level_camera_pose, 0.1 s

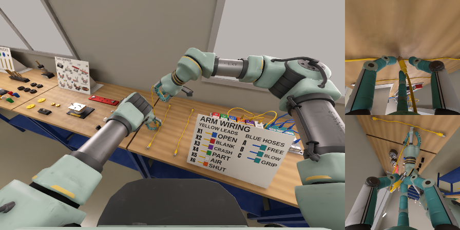R -55 333 458, -50 77 40, -63 0 -78, 6, tips 0 -16 146, 6 7 143, -5 7 142. L -114 648 522, 44 89 11, -37 6 93, 32, tips 0 24 146, 21 -12 147, -20 -12 147. Base. Head 0 46. Camera 684, 0 72 69, 100 0 0
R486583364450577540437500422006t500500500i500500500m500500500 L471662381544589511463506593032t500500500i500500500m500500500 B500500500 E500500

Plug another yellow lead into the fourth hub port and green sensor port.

R486583365450577540437500422007t500522488i482486486m518486485 L472663381543589512463506593026t500497500i497502500m503502500
